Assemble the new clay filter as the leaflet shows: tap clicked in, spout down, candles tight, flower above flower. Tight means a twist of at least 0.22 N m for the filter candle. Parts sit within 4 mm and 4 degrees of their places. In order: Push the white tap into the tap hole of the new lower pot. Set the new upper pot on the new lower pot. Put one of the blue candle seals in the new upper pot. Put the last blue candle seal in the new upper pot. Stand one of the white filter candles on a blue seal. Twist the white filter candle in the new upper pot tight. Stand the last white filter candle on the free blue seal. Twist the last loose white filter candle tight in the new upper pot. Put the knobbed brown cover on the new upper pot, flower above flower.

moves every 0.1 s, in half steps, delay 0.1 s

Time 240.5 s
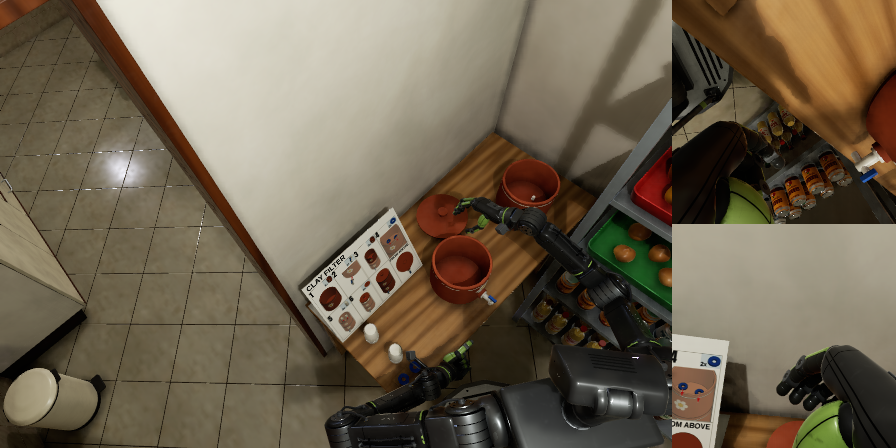C560 R566827423442581500459470586052t515513624i521580626m504580625r487581622l473583609e662826360 L561880337578501563500400501045t515494624i515412625m506457574r490460566l478461560e469820271

R551414432503496504500e582446506
R553426419500496500500e583442500
R553442411498496498500e584442492
R551460407495496497500e579446484
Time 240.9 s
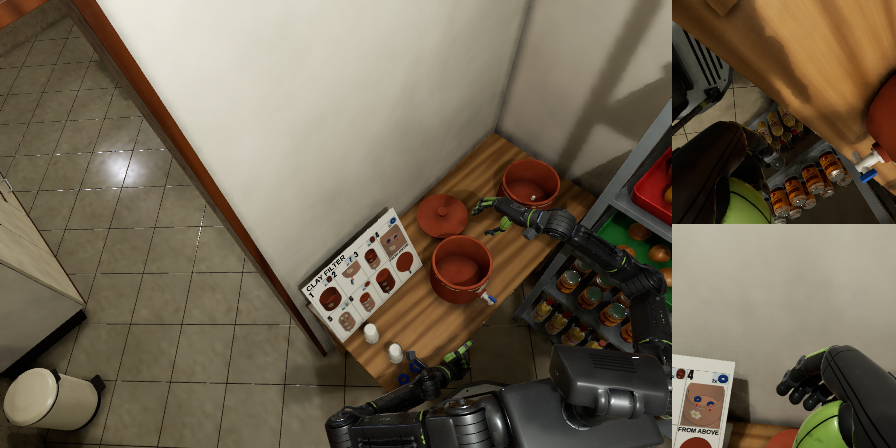C560 R575811411441580502458468585052t515513624i521580626m504580625r487581622l473583609e676817360 L561880337578501563500400501045t515494624i515412625m506457574r490460566l478461560e469820271

R551474407493496495500e572450479
R548488412491498493500e565454476
R543496421491500493500e553460476
R536500432493500493500e543468477
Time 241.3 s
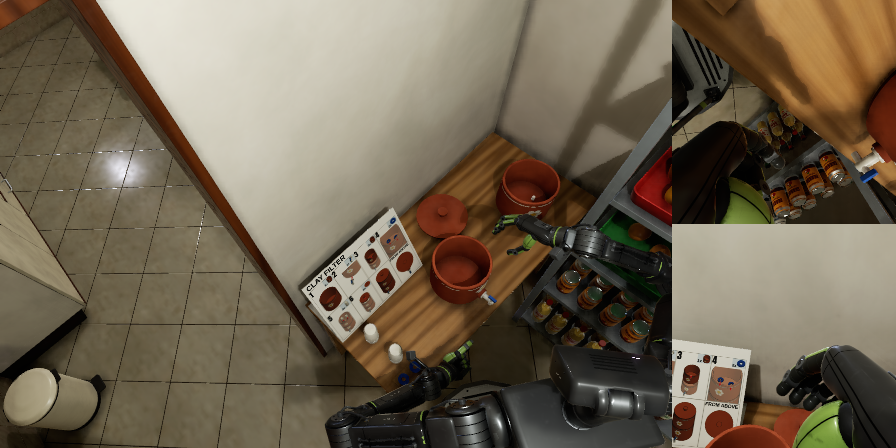C560 R586806389444583497456473585052t515513624i521580626m504580625r487581622l473583609e692806355 L561880337578501563500400501045t515494624i515412625m506457574r490460566l478461560e469820271

R499498496500500500500
hold
R502498498
hold
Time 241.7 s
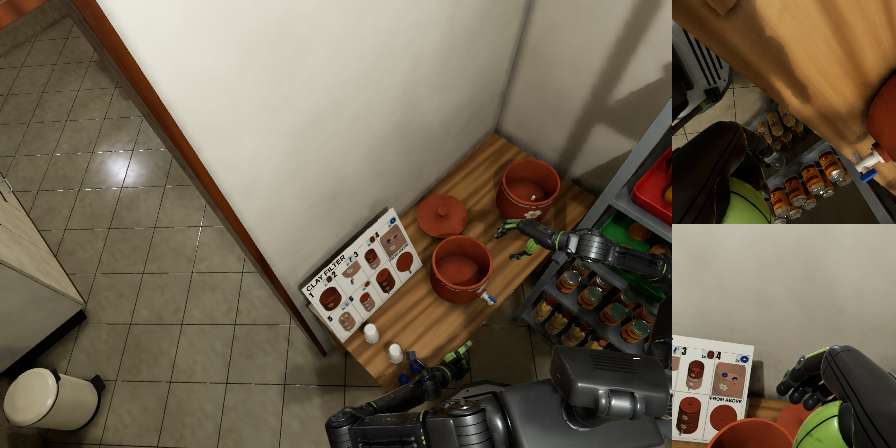C560 R586806389443582497456473586052t515513624i521580626m504580625r487581622l473583609e692806355 L561880337578501563500400501045t515494624i515412625m506457574r490460566l478461560e469820271

hold
Re494512501
Re480540501
R500500500500498500500e462556504
Re458564500
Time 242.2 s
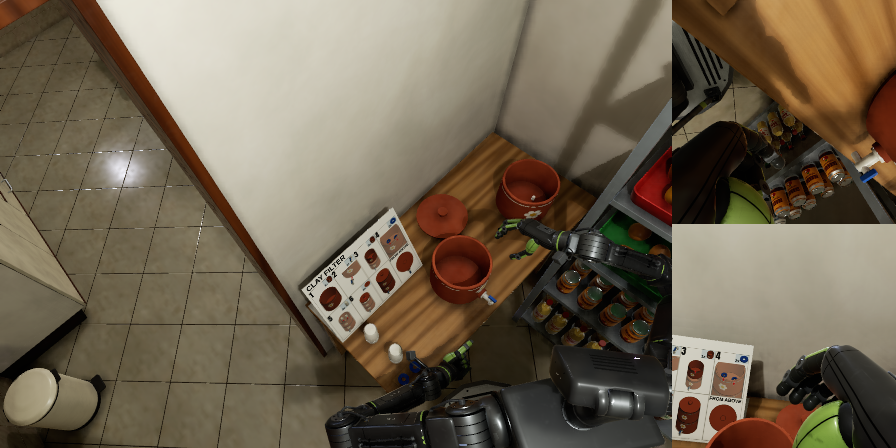C560 R586806390443582497456473586052t515513624i521580626m504580625r487581622l473583609e689813356 L561880337578501563500400501045t515494624i515412625m506457574r490460566l478461560e469821271

R500498498e451566499
Re445564496
Re439560495
Re434558492
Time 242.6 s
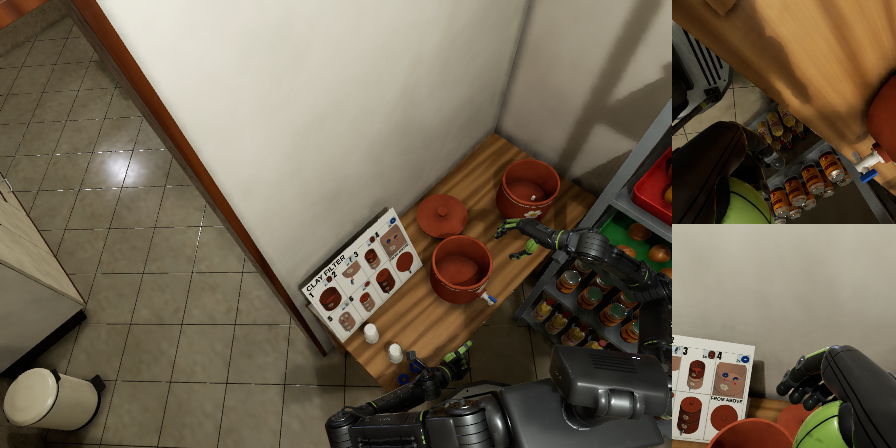C560 R586806390443582496455473585052t515513624i521580626m504580625r487581622l473583609e677827355 L561880337578501563500400501045t515494624i515412625m506457574r490460566l478461560e469820271

Re428554491
Re424548489
Re434538490
hold
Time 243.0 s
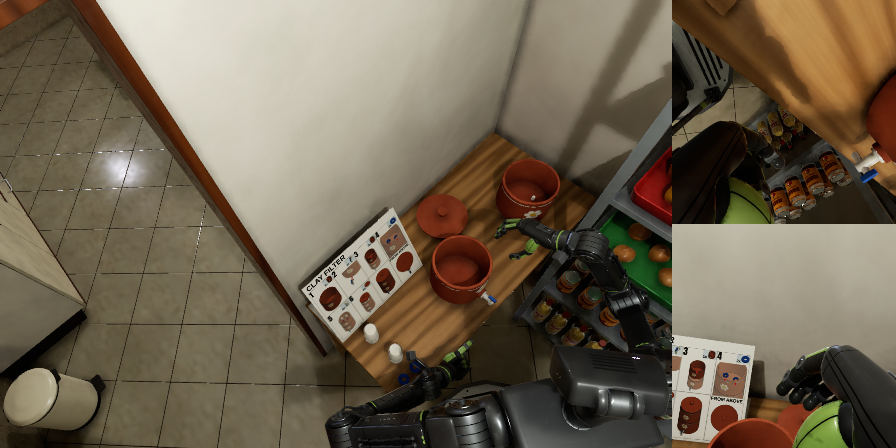C560 R586806390443582496455473585052t515513624i521580626m504580625r487581622l473583609e661837353 L561880337578501563500400501045t515494624i515412625m506457574r490460566l478461560e469821271

hold
hold
R513498476 L501490506497494494500
R519500453 L498480512494486487500
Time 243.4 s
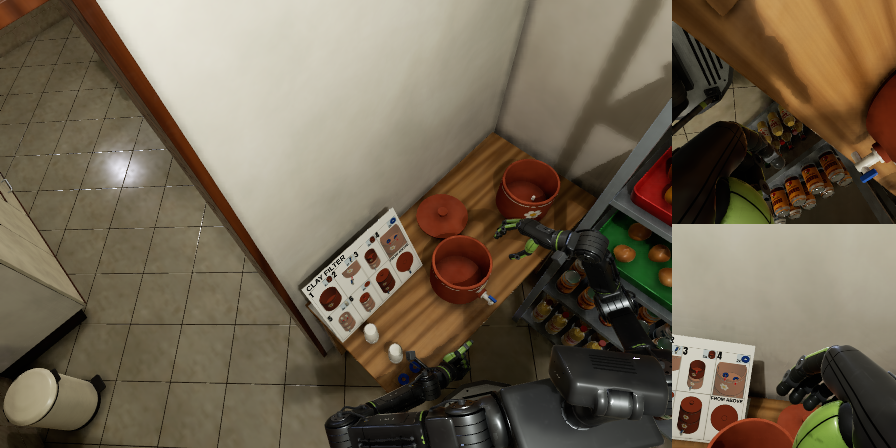C560 R586806389444583497455473585052t515513624i521580626m504580625r487581622l473583609e661838352 L561880337577500563500400501045t515494624i515412625m506457574r490460566l478461560e469821271

R522500442e508516485 L497470519491480483500
R520500446 L495464523489476479500
R511500468 L496460527488476475500
L494462527488474475500
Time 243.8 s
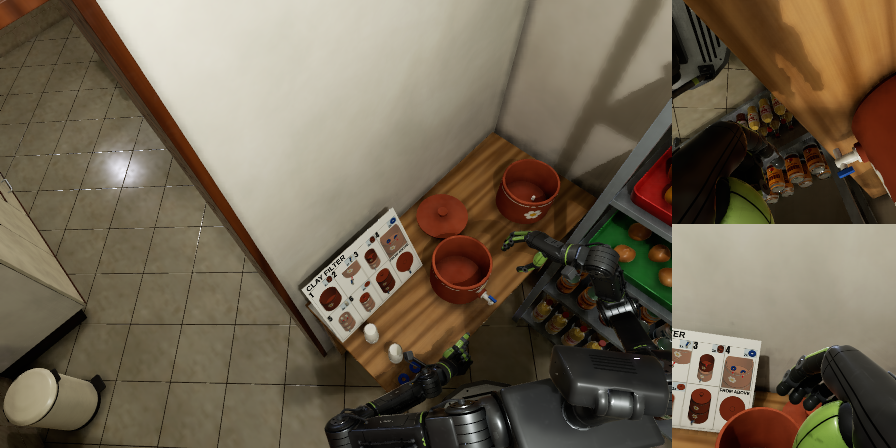C560 R590806379443582497456473585052t515513624i521580626m504580625r487581622l473583609e663841350 L560874341568496573487401507045t515494624i515412625m506457574r490460566l478461560e469821269

L494464529488474475500
R502498498 L496464529489474477500
L494466529489474477500
L494466527488474475500
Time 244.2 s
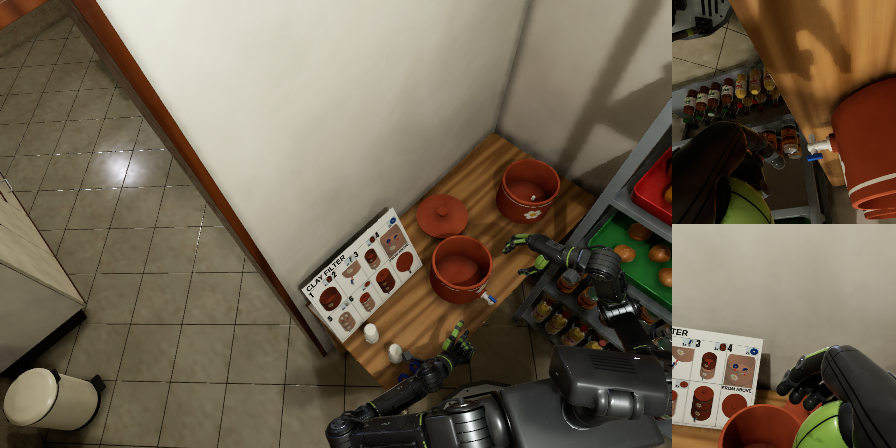C560 R590806378444583497455473585052t515513624i521580626m504580625r487581622l473583609e663841350 L557865349549493587465407512045t515494624i515412625m506457574r490460566l478461560e470823268

L494468529488474475500
L495470531489474477500
L495472531489474477500
L495472533488474475500
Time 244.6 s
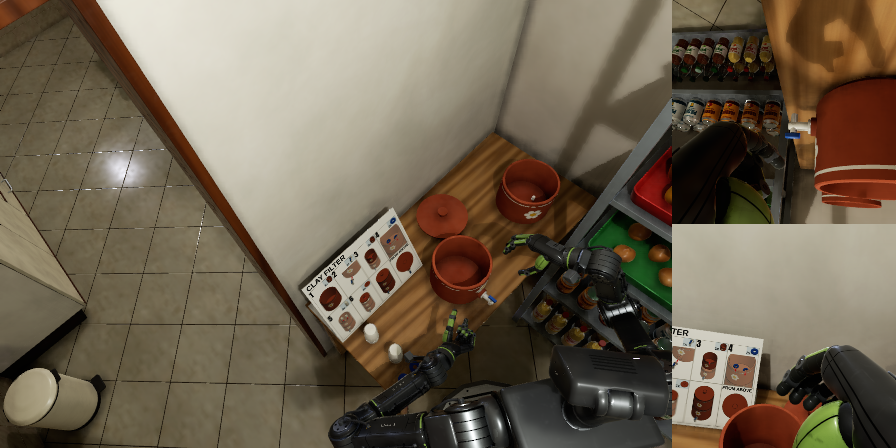C560 R590806378444583497455473585052t515513624i521580626m504580625r487581622l473583609e663841350 L555859357530494595447416512045t515494624i515412625m506457574r490460566l478461560e472827269

L495474533488474475500
L495476535489476477500
L493476535489476477500
L491478536489474477500
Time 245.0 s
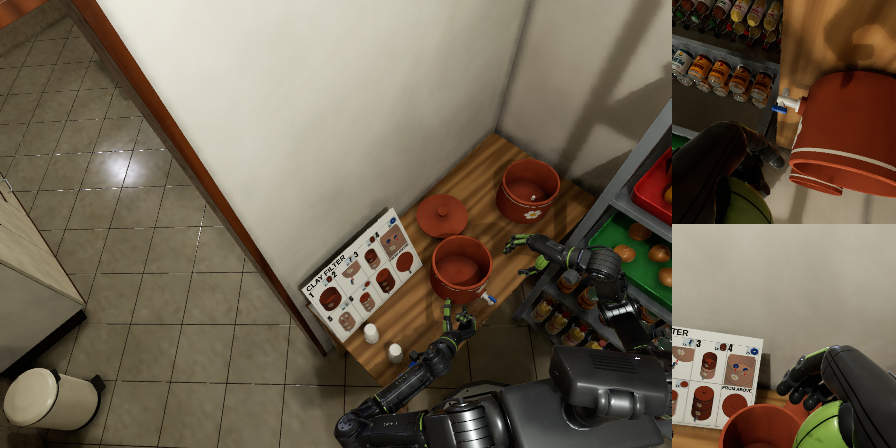C560 R590806378444583497455473585052t515513624i521580626m504580625r487581622l473583609e663841350 L553854365510500599431428508045t515494624i515412625m506457574r490460566l478461560e475833273

L493480535489474477500
L493482537489474477500
L492482540488474475500
L490482540488474475500e535536529
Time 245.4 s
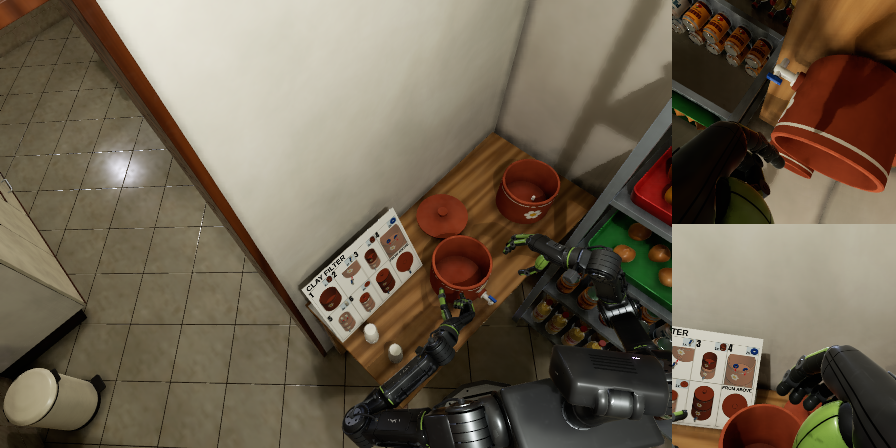C560 R590806378444583497455473585052t515513624i521580626m504580625r487581622l473583609e663841350 L550851372494508599420440500045t515494624i515412625m506457574r490460566l478461560e479838277

L492484540489474477500
L492486542489474477500
L490486544489474477500
L488486544488474475500
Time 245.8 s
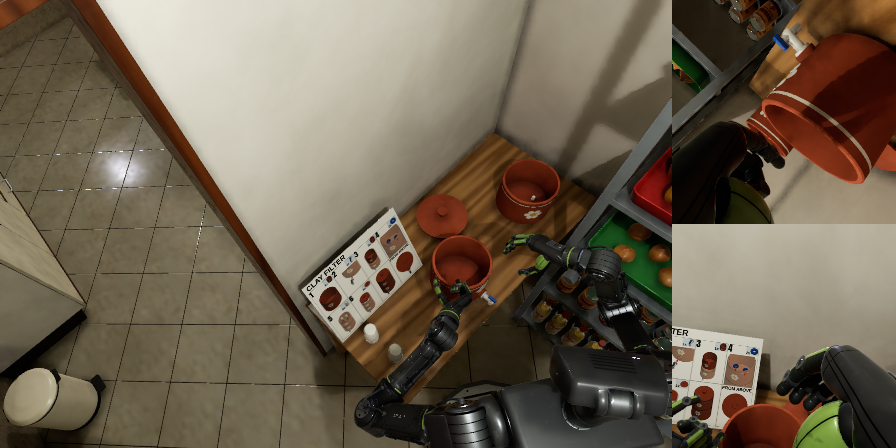C560 R590806378444583497455473585052t515513624i521580626m504580625r487581622l473583609e663841350 L547848383475522594411457486045t515494624i515412625m506457574r490460566l478461560e489847286

L488490544488474475500
L488492544487474478500
L487492546489474477500
L489492546489476477500
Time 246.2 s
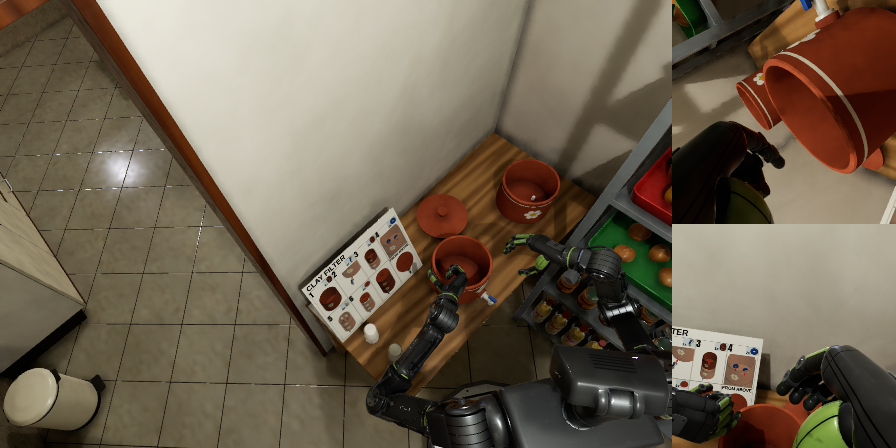C560 R590806378444583497455473585052t515513624i521580626m504580625r487581622l473583609e663841350 L544847393462537585408471472045t515494624i515412625m506457574r490460566l478461560e497850296

L487494546489476477500
L487494546488474475500
L487494546488474475500
L487494546489474477500
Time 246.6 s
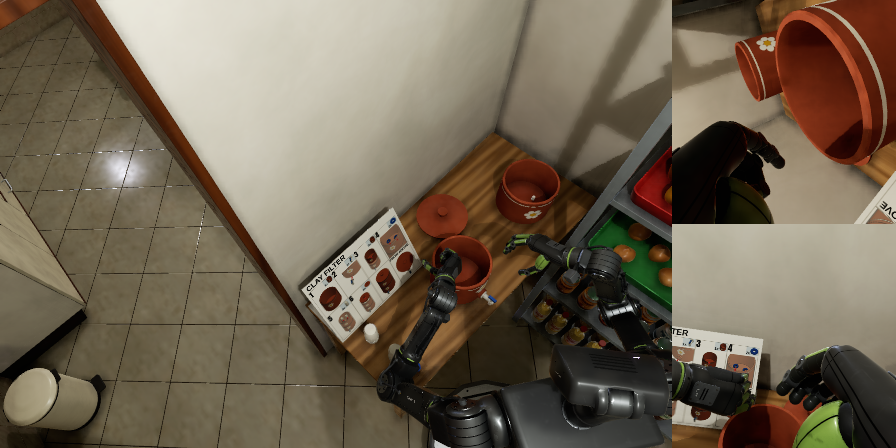C560 R590806378444583497455473585052t515513624i521580626m504580625r487581622l473583609e663841350 L540847403455552573411485456045t515494624i515412625m506457574r490460566l478461560e505851306

L485494549489474477500
L485494547489474477500
L485494547489474477500
L485496547489476477500
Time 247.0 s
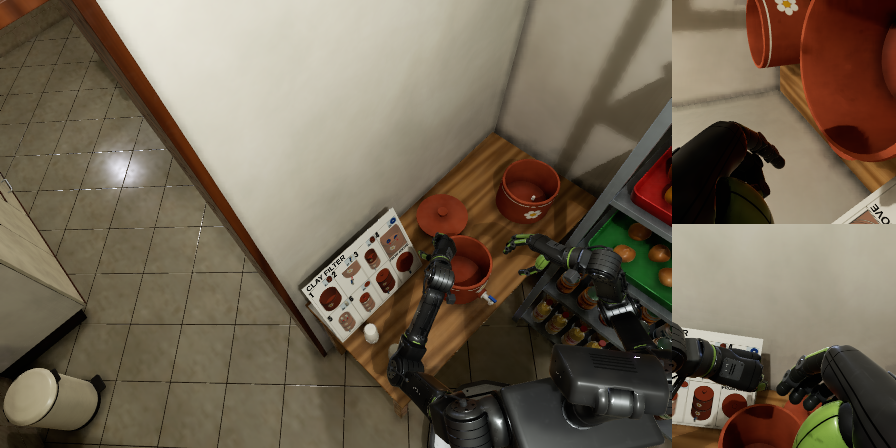C560 R590806378444583497455473585052t515513624i521580626m504580625r487581622l473583609e663841350 L537847414452567557420494440045t515494624i515412625m506457574r490460566l478461560e513848316

L486494541491480481500
L490494530494484485500
L496496513
L498498502500498498500
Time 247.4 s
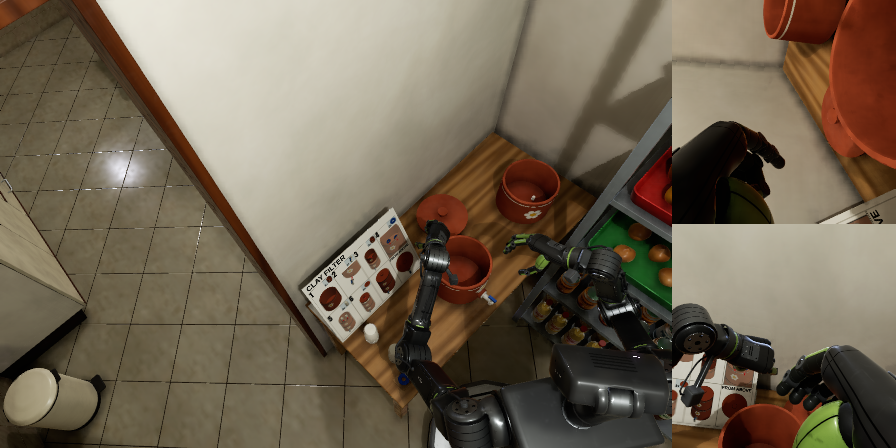C560 R590806378444582497455473585052t515513624i521580626m504580625r487581622l473583609e663841350 L535847422455577546429500430045t515494624i515412625m506457574r490460566l478461560e517844323

hold
hold
hold
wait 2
R498498498 L497496496
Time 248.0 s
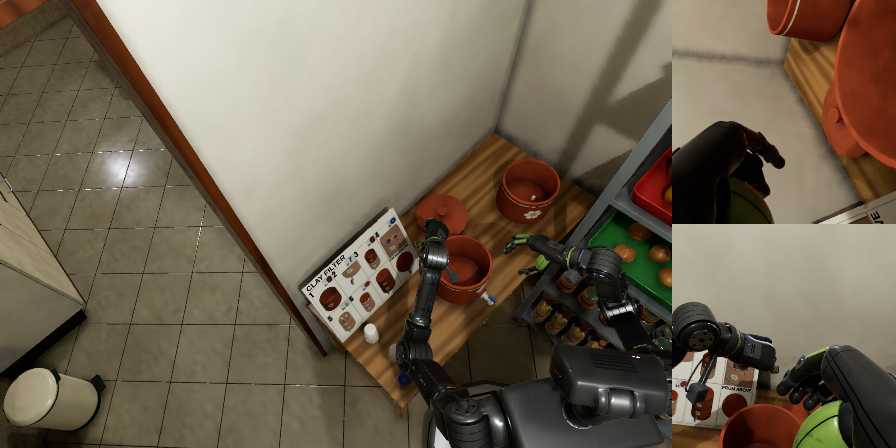C560 R590806378444582497455473585052t515513624i521580626m504580625r487581622l473583609e663841350 L535847422455577546429500430045t515494624i515412625m506457574r490460566l478461560e517844323

hold
R500498498 L500498498
hold
hold
B502500496
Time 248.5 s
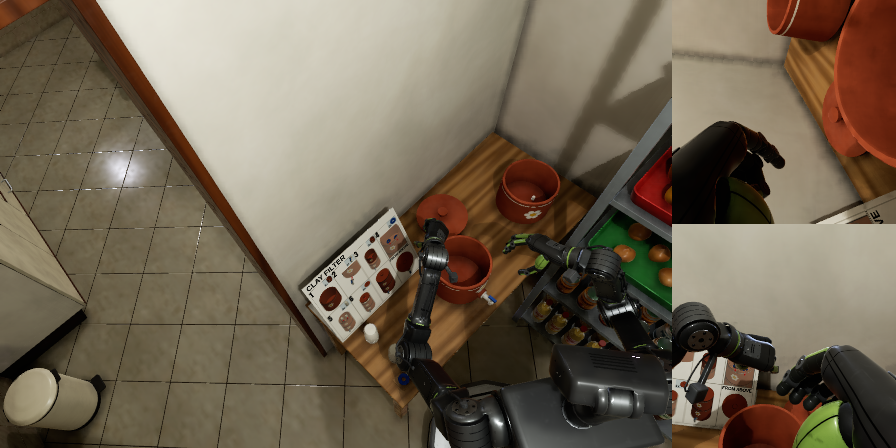C560 R590806378444582497455473585052t515513624i521580626m504580625r487581622l473583609e663841350 L534847422455577546429500430045t515494624i515412625m506457574r490460566l478461560e517844323

B506501484
B512501468
B519502453
B524502442
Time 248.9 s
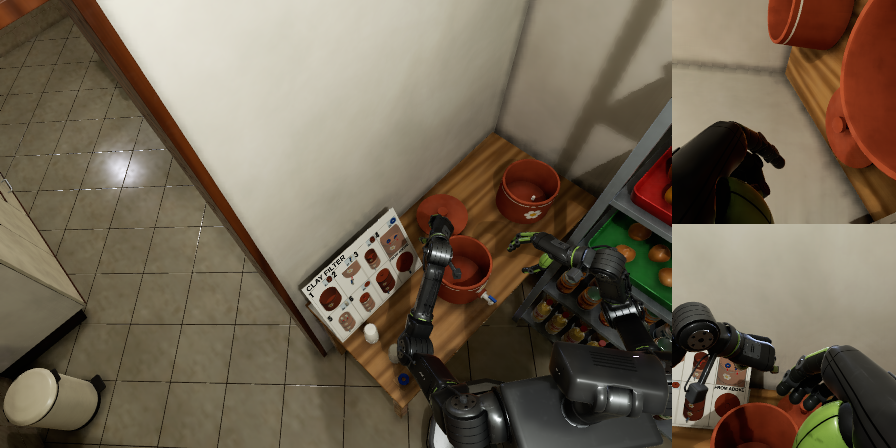C560 R596806381444583501461473588052t515513624i521580626m504580625r487581622l473583609e668841348 L544847429458576549424500435045t515494624i515412625m506457574r490460566l478461560e520844335

B526502435
B526501434
B524501438
B521501447
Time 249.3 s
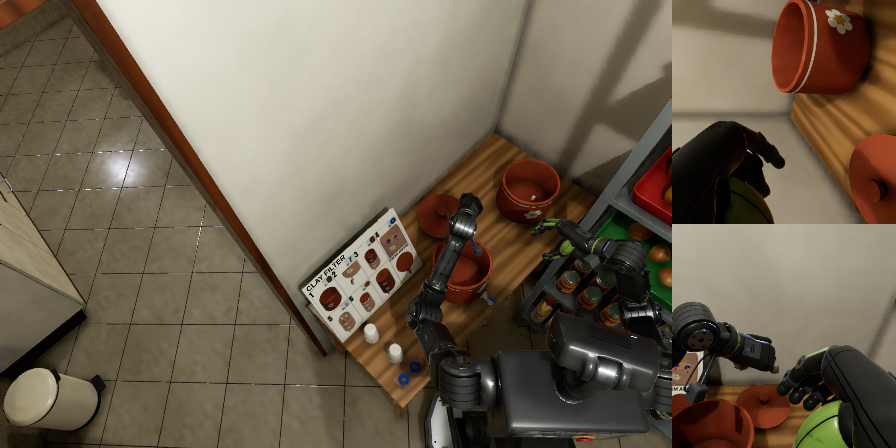C560 R615807392445583511479473594052t515513624i521580626m504580625r487581622l473583609e680841344 L573847449468577556413500451045t515494624i515412625m506457574r490460566l478461560e532844359

B516501460
B510501475
hold
hold
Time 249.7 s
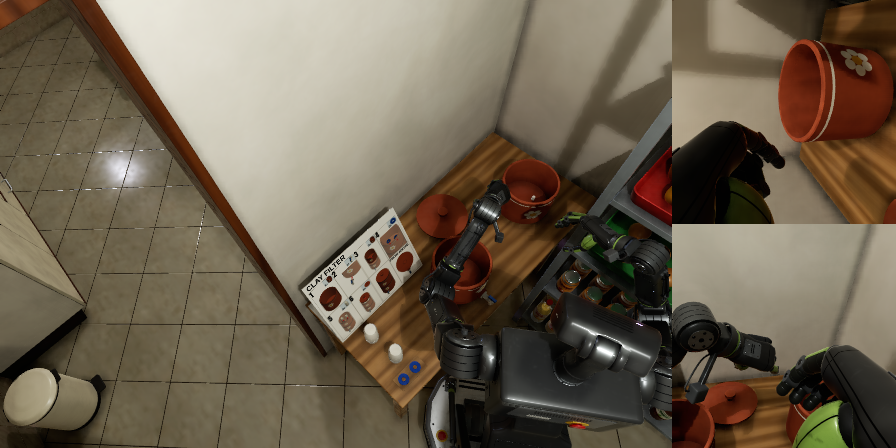C560 R627807394446582517489473596052t515513624i521580626m504580625r487581622l473583609e684841342 L591847456474577559408500460045t515494624i515412625m506457574r490460566l478461560e538844369

hold
hold
hold
hold
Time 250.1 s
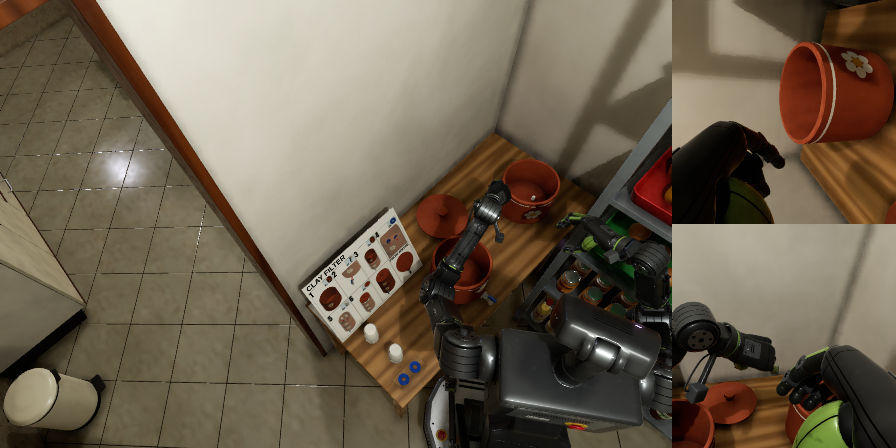C560 R626806394446582517489473596052t515513624i521580626m504580625r487581622l473583609e684841342 L590847455474576559408500460045t515494624i515412625m506457574r490460566l478461560e538844369

hold
hold
L498496497
hold
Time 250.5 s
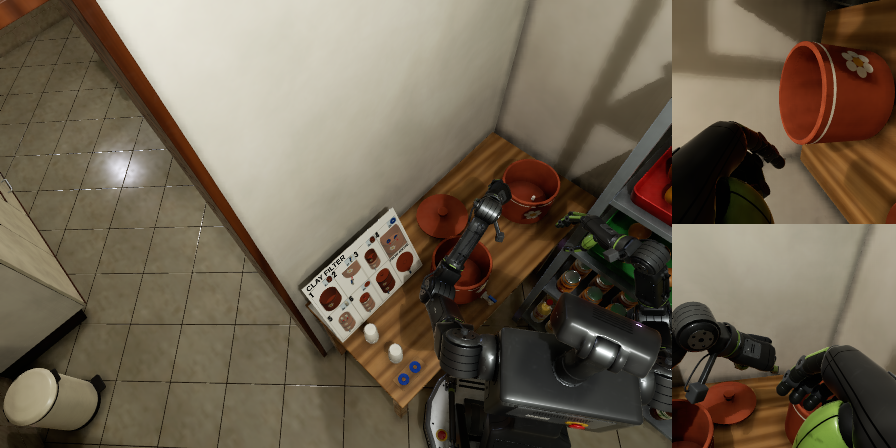C560 R626806394446582517489473596052t515513624i521580626m504580625r487581622l473583609e684841342 L590847455474577559408500460045t515494624i515412625m506457574r490460566l478461560e538844369

L505500502
L521510509e504488511
L540522519e505478520
L556532530500502500500e512466530
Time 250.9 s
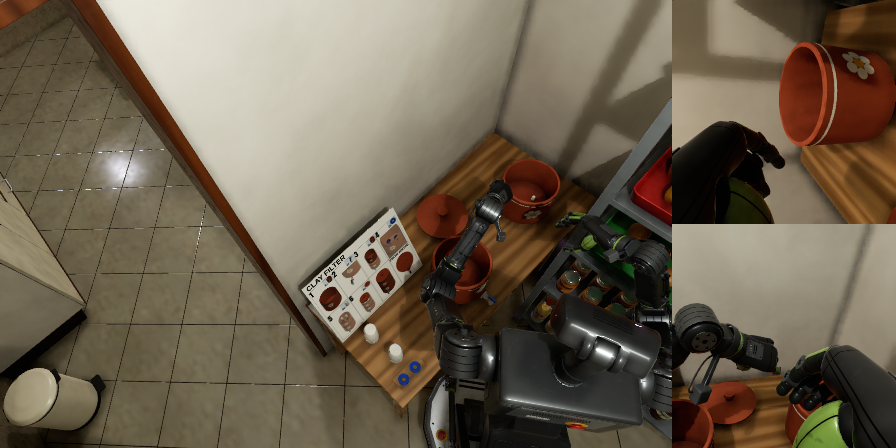C560 R626806394446582517489473596052t515513624i521580626m504580625r487581622l473583609e684841342 L593848456474577559408500460045t515494624i515412625m506457574r490460566l478461560e539843370

L571538536e528462533
L575538538e551466526
L571538536502502499500
L559530527
